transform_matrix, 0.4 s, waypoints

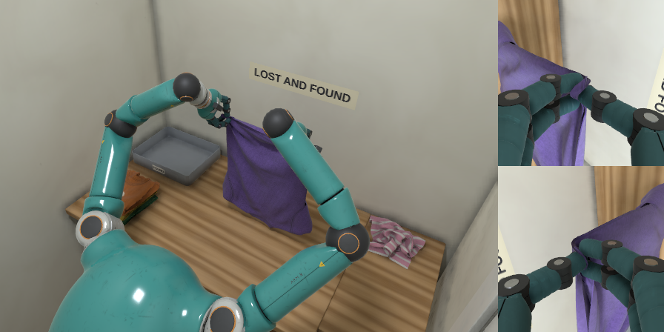R 541 -145 1242, 70 -1 -71, -71 0 -70, 0, tips 0 -3 141, 12 7 144, -12 7 145. L 543 137 1242, 70 0 -71, 71 0 70, 0, tips 0 5 142, 12 -6 144, -12 -8 146. Base. Camera -280 -504 1885, 65 43 -63, 58 -82 4
right matrix: -0.007 -0.715 0.700 0.541 -1.000 0.002 -0.008 -0.145 0.004 -0.700 -0.715 1.242; gripper: 0.000; thumb: 0.000 -0.003 0.141; index: 0.012 0.007 0.144; middle: -0.012 0.007 0.145
left matrix: 0.001 0.712 0.702 0.543 1.000 0.000 -0.002 0.137 -0.002 0.702 -0.712 1.242; gripper: 0.000; thumb: 0.000 0.005 0.142; index: 0.012 -0.006 0.144; middle: -0.012 -0.008 0.146
base: 0.000 0.000 0.000

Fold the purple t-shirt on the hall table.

right matrix: -0.006 -0.650 0.760 0.530 -1.000 0.005 -0.004 -0.145 -0.001 -0.760 -0.650 1.291; thumb: 0.000 0.016 0.129; index: 0.012 -0.012 0.135; middle: -0.012 -0.012 0.135
left matrix: 0.000 0.653 0.758 0.533 1.000 -0.002 0.001 0.136 0.002 0.758 -0.653 1.292; thumb: 0.000 -0.009 0.134; index: 0.012 0.006 0.138; middle: -0.012 0.007 0.138
